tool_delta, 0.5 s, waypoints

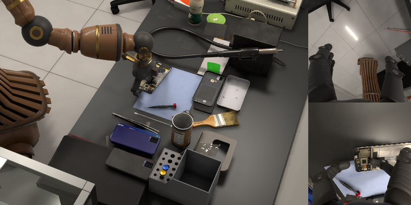R -4 1428 1242, 2 100 4, 52 -5 85, 44, tips 0 -31 129, 23 99 132, 0 31 132, -23 100 131. L -128 1246 2045, 0 100 0, 37 0 -93, 126, tips 0 76 145, 23 -74 147, 0 -74 147, -23 -74 147. Camera 1438, 2 77 63, 100 -2 0

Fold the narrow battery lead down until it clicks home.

R489500496500500500499t500499500i500503497m500499498r500503497 L500500500
